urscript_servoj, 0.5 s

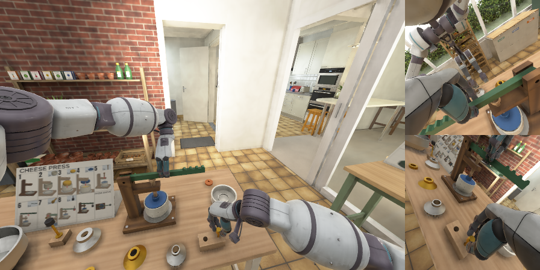R joints 55 56 -47 132 41 -69 32, 557 -151 85, 0 0 -100, 86 51 0, 11, tips 22 40 153, 34 74 155, 8 69 154. L joints 130 15 -120 64 141 -103 -136, 742 62 266, -3 1 -100, 100 3 -3, 10, tips 21 -42 153, 33 -72 155, 9 -73 154. Torso joints 461. Base. Camera 217 -17 674, 90 -17 -40, -18 -98 0
servoj([0.9528, 0.9826, -0.8215, 2.3077, 0.7181, -1.1982, 0.5665]) # right
rq_move(232) # right
set_thumb([0.022, 0.040, 0.153]) # right
set_index([0.034, 0.074, 0.155]) # right
set_middle([0.008, 0.069, 0.154]) # right
servoj([2.2711, 0.2605, -2.0883, 1.1215, 2.4634, -1.8053, -2.3792]) # left
rq_move(233) # left
set_thumb([0.021, -0.042, 0.153]) # left
set_index([0.033, -0.072, 0.155]) # left
set_middle([0.009, -0.073, 0.154]) # left
set_torso([0.461])
set_base([0.000, 0.000, 0.0000])

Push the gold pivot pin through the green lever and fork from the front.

servoj([0.9916, 0.9865, -0.7990, 2.3347, 0.7669, -1.2456, 0.5727]) # right
rq_move(255) # right
set_thumb([0.024, 0.057, 0.147]) # right
set_index([0.032, 0.063, 0.151]) # right
set_middle([0.008, 0.061, 0.150]) # right
servoj([2.2714, 0.2612, -2.0880, 1.1224, 2.4636, -1.8049, -2.3793]) # left
rq_move(255) # left
set_thumb([0.025, -0.064, 0.146]) # left
set_index([0.031, -0.059, 0.150]) # left
set_middle([0.008, -0.064, 0.150]) # left
set_base([0.000, 0.000, -0.0001])
